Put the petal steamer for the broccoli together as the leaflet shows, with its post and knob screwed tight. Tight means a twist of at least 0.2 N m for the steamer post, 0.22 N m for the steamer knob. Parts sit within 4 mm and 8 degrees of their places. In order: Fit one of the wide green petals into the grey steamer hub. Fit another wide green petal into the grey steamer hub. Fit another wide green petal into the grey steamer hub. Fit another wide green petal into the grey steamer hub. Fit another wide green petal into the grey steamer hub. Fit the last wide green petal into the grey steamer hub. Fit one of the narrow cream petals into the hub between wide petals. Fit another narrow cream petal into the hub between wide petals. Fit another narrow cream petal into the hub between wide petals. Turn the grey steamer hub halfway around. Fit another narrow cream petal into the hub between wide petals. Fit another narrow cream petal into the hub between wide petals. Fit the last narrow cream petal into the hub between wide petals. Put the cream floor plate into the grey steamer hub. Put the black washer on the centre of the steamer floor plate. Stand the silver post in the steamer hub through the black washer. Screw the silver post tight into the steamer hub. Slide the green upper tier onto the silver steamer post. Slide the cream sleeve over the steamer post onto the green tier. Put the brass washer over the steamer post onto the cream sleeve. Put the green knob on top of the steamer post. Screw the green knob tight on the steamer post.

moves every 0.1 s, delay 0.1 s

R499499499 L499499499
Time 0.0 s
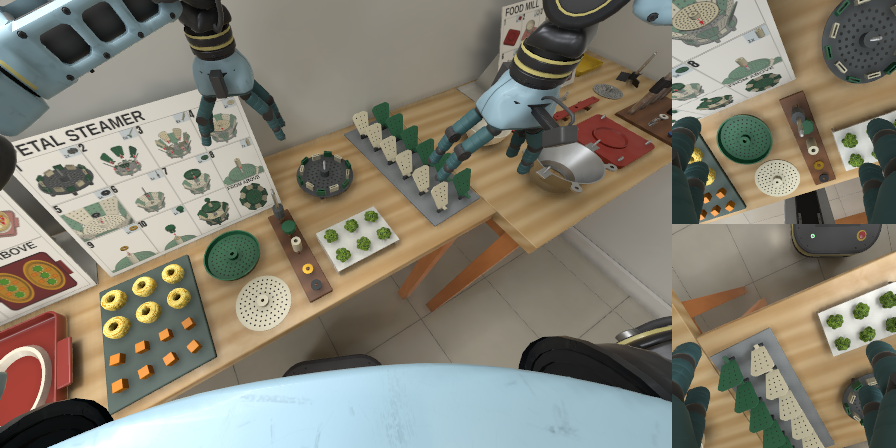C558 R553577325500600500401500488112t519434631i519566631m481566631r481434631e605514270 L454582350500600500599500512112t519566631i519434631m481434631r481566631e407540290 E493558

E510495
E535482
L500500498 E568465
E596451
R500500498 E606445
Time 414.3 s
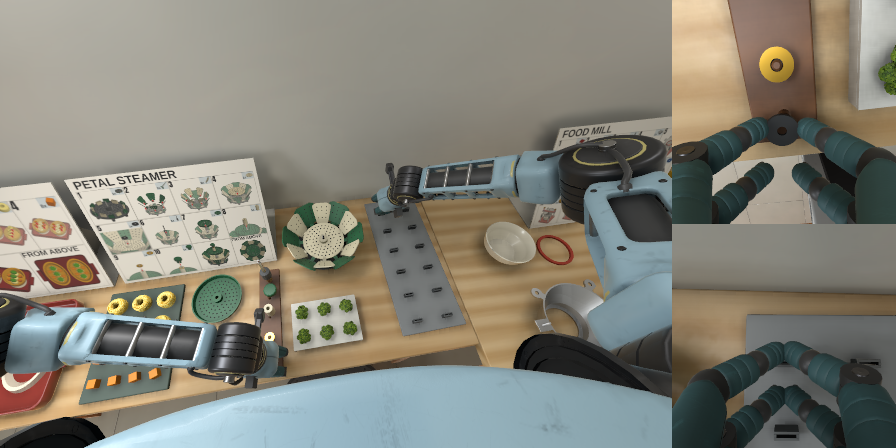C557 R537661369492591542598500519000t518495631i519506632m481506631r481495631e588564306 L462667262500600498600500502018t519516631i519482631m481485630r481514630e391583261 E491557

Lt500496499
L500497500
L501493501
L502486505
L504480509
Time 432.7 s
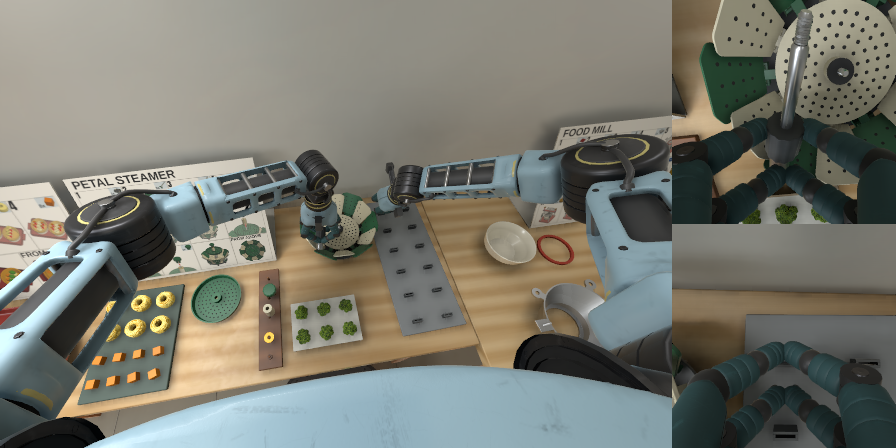C557 R537660368492591542598500519000t518495631i519506632m481506631r481495631e588563305 L491648336499600497600501502017t519517630i519484630m481495627r481508627e432574291 E491557

hold
hold
L499499499
hold
R501498499t500506498i500490496m500491496r500508496 L500498500
R504497500r500509496 L501496501
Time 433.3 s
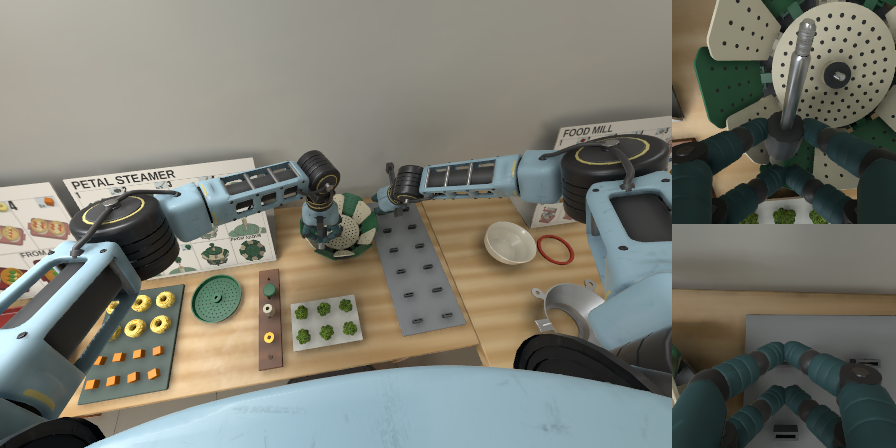C557 R537660368492591542598500519000t518495631i519506632m481506631r481495631e588563305 L491648337499600498600501502017t519517630i519484630m481495627r481508627e433575291 E491557

R509495500 L503493503502499500500
R514492499 L505491504505499500500
R519488497t500505498i500491496m500492497r500508497 L507490505509497500500
R522482495 L507491504514496501500
R525478493 L506492504516495501500
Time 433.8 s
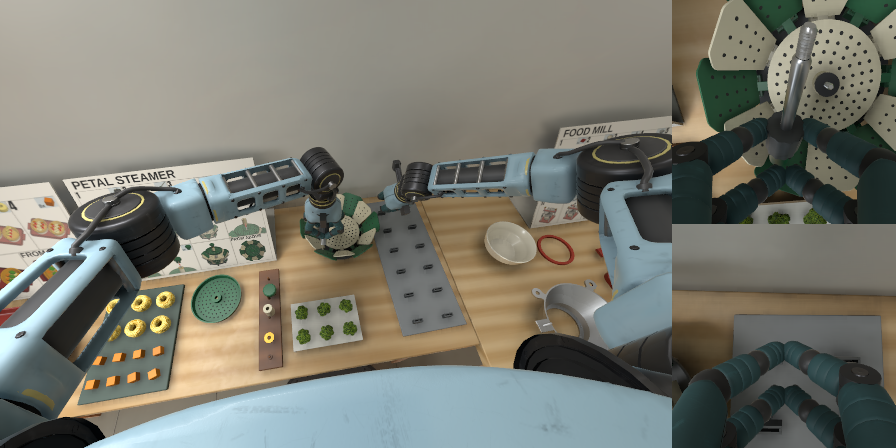C557 R542657368492591542598500519000t518495632i519506632m481506631r481495632e591562304 L493646339499600504600501504017t519517630i519484630m481495627r481508627e434573291 E491557

R525474491 L505493503518495501500
R523473488t500499500i500497499m500498499r500502499 L505494503518495501500
R521473486t500476505i500522505m500522505r500477505 L504495501518495501500
R519474484t500453503i500550502m500550502r500449502 L504496500518495501500
R518475483t500446499i500558499m500557499r500442499 L504497500518494501500
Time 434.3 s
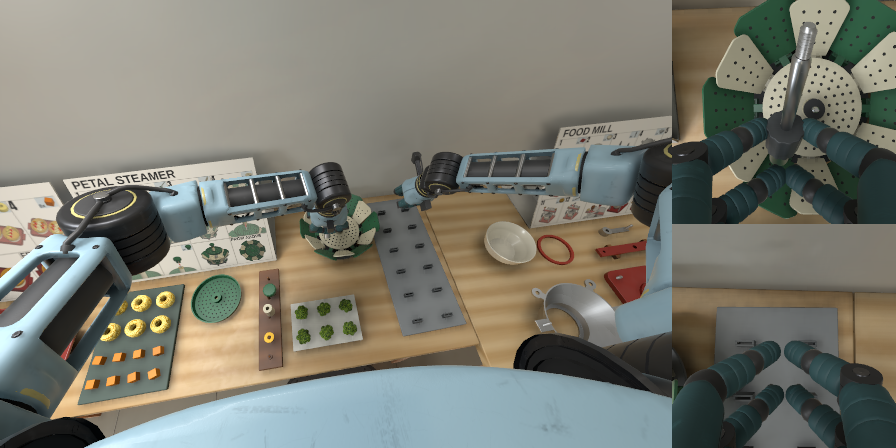C557 R552647365492590542598500519014t518483635i519513634m481514634r481487634e602556298 L495643341496596528599501512017t519517630i519484630m481495627r481508627e431572292 E491557

R518476482t500460495i500544495r500456495e521487480 L505498500518494501500
R519476480t500479495 L505499499518494501500
R519478480 L505499498518495501500
R516480481 L505500498518495501500
R512483484 L505500498518495502500
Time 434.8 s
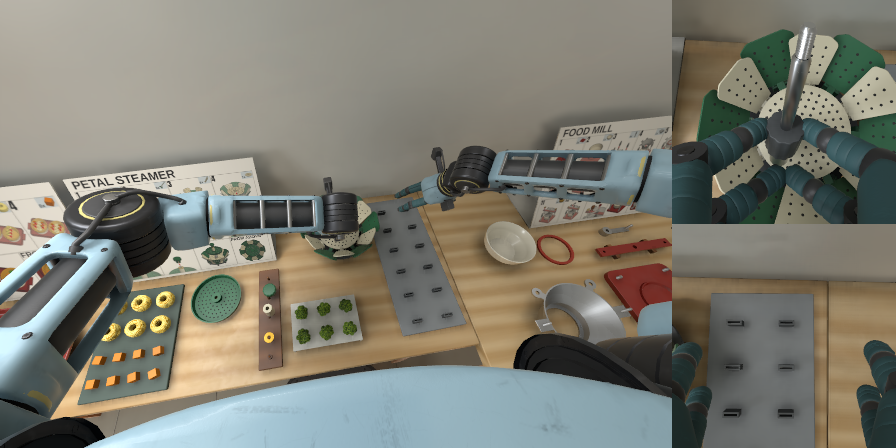C557 R560638358492590542598500519112t518434631i519565632m481565632r481435631e612551288 L497643342491586551598499520017t519517630i519484630m481495627r481508627e432573292 E491557

R507487486 L504501499518495502500e515504500
R503491490 L505501500518495501500e519499501
L505502501518494501500e523496502
L506502502518494501500e527495502
L507503503518494501500e530499500
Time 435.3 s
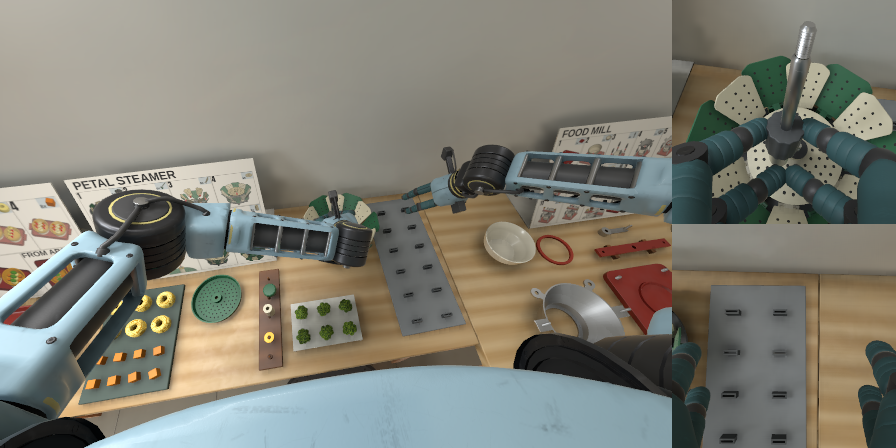C557 R560638354492590542598500519112t518434631i519565631m481565632r481435631e614555283 L498648343484570569596495527017t519517630i519484630m481495627r481508627e436578292 E491557

L508504504517495501500
L509506506515496501500
L508506506511497501500
L506505506
L504504504
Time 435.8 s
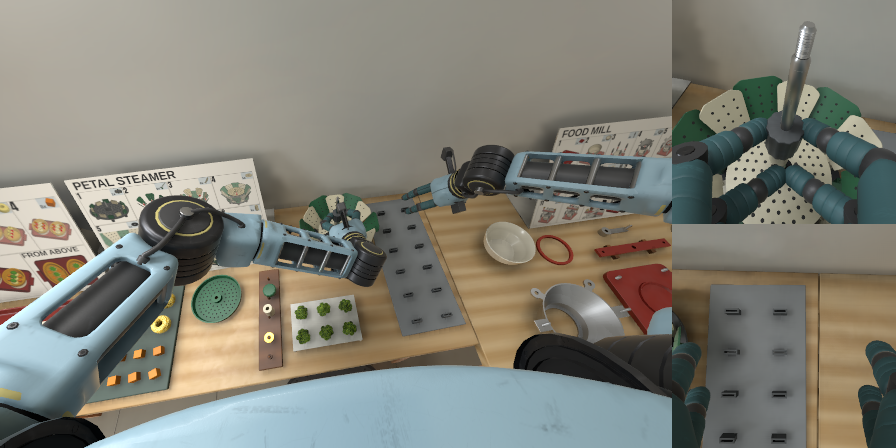C557 R560638354492591542598500519112t518434631i519565631m481565632r481435631e614555283 L501650346478554581594490532017t519517630i519484630m481495627r481508627e447580291 E491557

hold
hold
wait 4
L498499499
R499498498
hold
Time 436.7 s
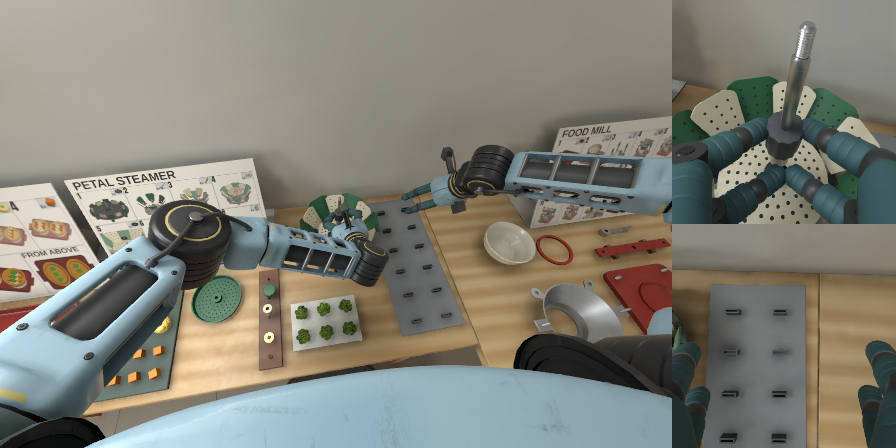C557 R560638354492591542598500519112t518434631i519565631m481565632r481435631e614555283 L502651347478553582594490532017t519517630i519484630m481495627r481508627e449581290 E491557

hold
R499499499
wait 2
L499500498498500499500
L499500497496500499500
L499501496
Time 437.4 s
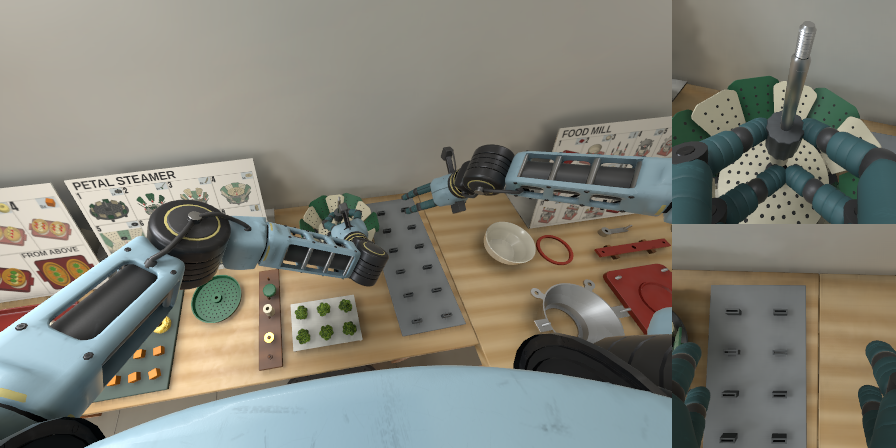C557 R560638354492591542598500519112t518434631i519565631m481565632r481435631e614555283 L502651347478555581594490532017t519517630i519484630m481495627r481508627e449581290 E491557

L500502495
hold
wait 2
L499499498
hold
hold
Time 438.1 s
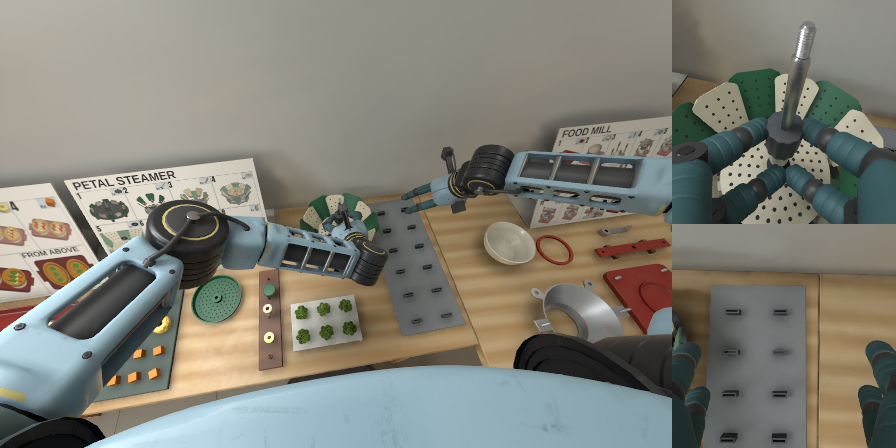C557 R560638354492591542598500519112t518434631i519565631m481565632r481435631e614555283 L502652346478556580594490532017t519517630i519484630m481495627r481508627e449581290 E491557

hold
L499500499
L499501499
L499502498
hold
L499501498
L499501499
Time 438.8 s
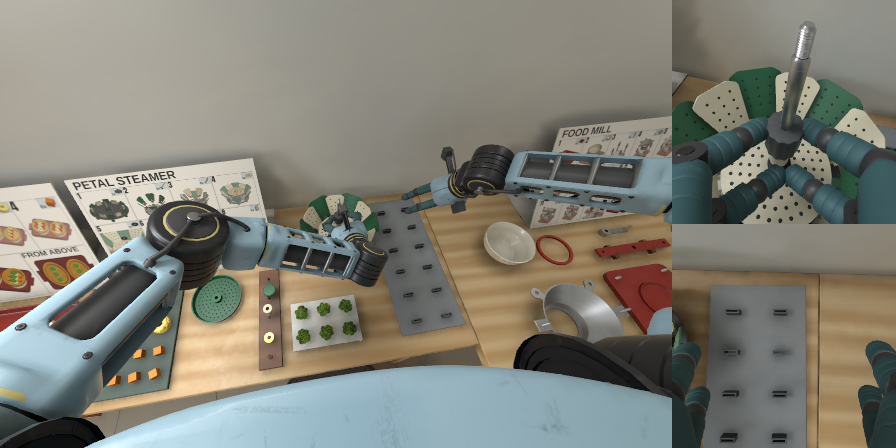C557 R560638354492591542598500519112t518434631i519565631m481565632r481435631e614555283 L502652346478556580594490532017t519517630i519484630m481495627r481508627e449581290 E491557

Li499517493
L500501499
L500501499
L500501499
hold
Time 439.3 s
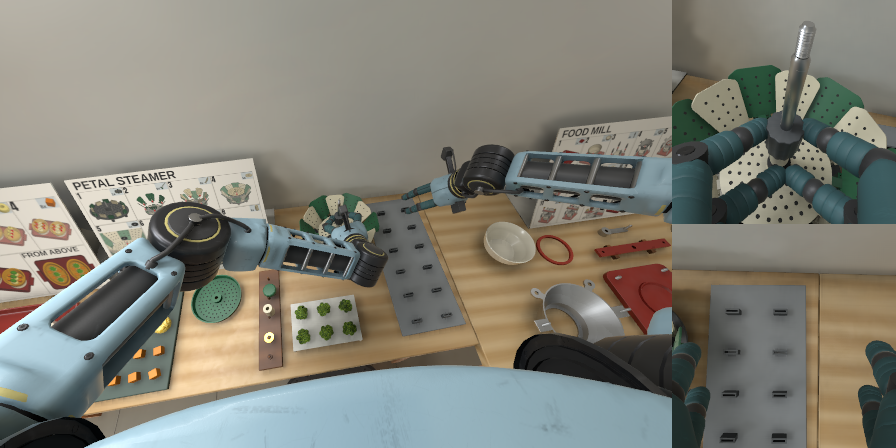C557 R560638354492591542598500519112t518434631i519565631m481565632r481435631e614555283 L502653346478556580594490532017t519517630i519484630m481495627r481508627e449582290 E491557

L499501499
hold
L498501499
L499501499
L499501499
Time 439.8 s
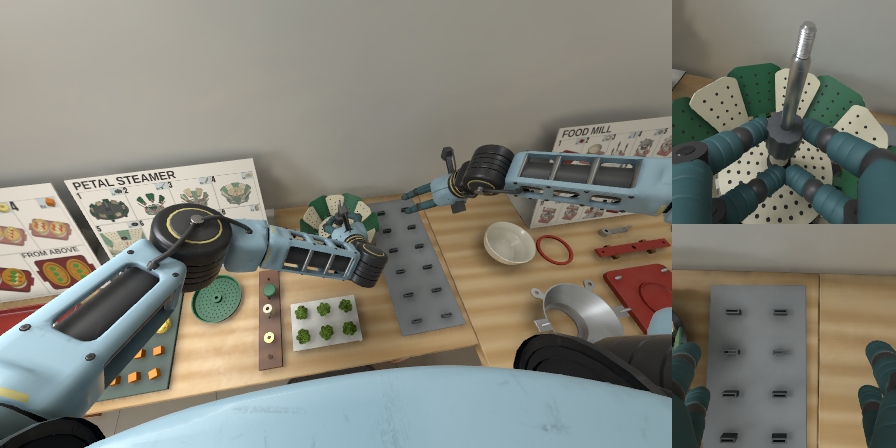C557 R560638354492591542598500519112t518434631i519565631m481565632r481435631e614555283 L502654346478556580594490532017t519517631i519484630m481495627r481508627e450582290 E491557

L499501499
L499501499
hold
L500501499
hold
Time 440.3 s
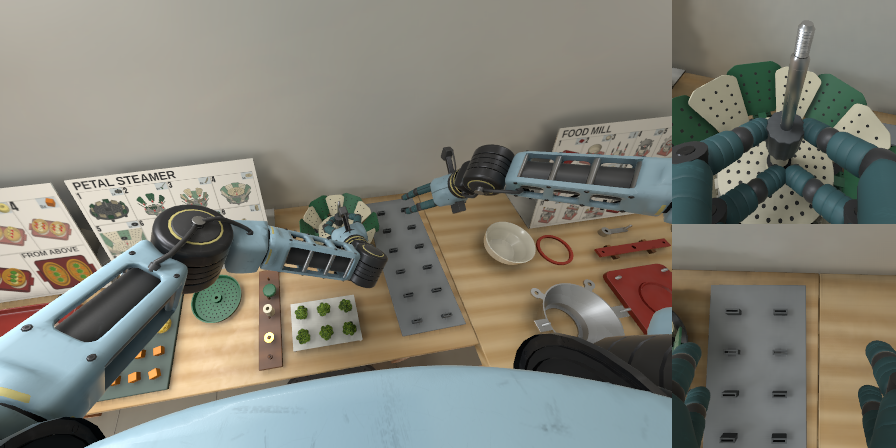C557 R560638354492591542598500519112t518434631i519565631m481565632r481435631e614555283 L502655346478556580594490532017t519517631i519484630m481495627r481508627e450583289 E491557

L499501499
L499501498
hold
L499502498
L499499499
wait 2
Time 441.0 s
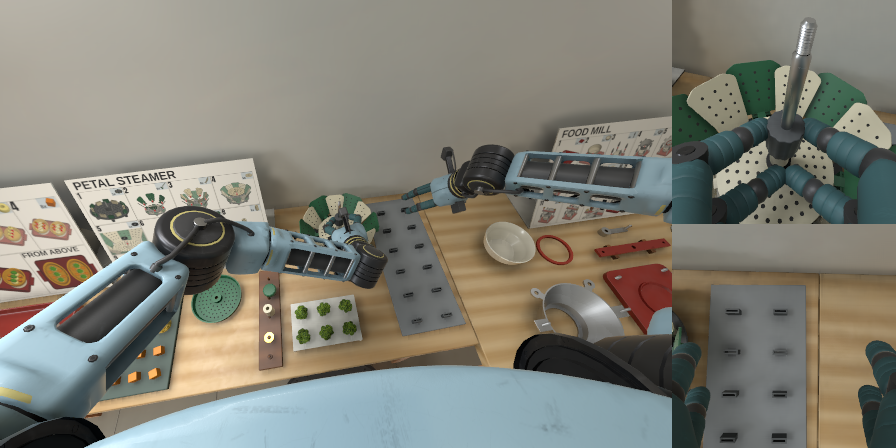C557 R560638354492591542598500519112t518434631i519565631m481565632r481435631e614555283 L502655346478556580594490532017t519517631i519484630m481495627r481508627e450583289 E491557

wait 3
Lt500495498i500510496m500502499r500498499
Lt500499500i500502500m500501500r500499500
Lt500502500i500498500m500498500r500502500
Lt500504500i500496500m500496500r500504500
Lt500508500i500492500m500488501r500510501
Lt500512500i500487500m500482503r500516503
Lt500507500i500491500m500482503r500515503
Lm500487503r500512502
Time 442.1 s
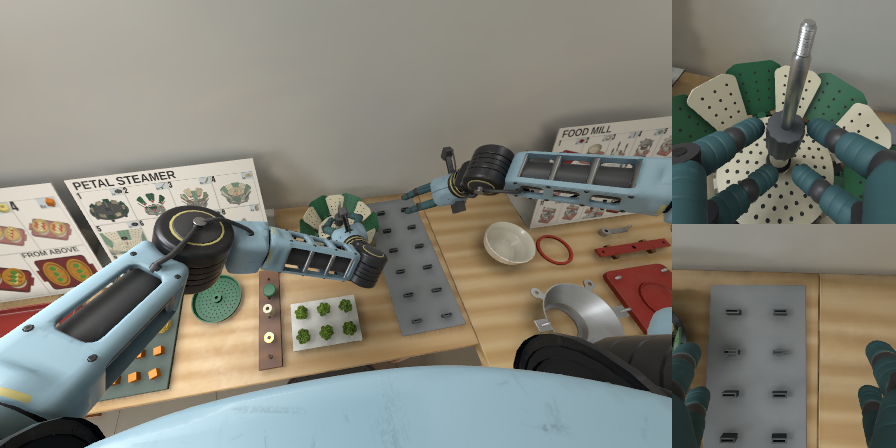C557 R560638354492591542598500519112t518434631i519565631m481565632r481435631e614555283 L502655346478556580594490532033t519526631i519477631m481485628r481516628e450583289 E491557

Li500498500m500492502r500507501
Lr500504501
hold
hold
L499499498499500499500m500499500r500501500
L499499498497500499500
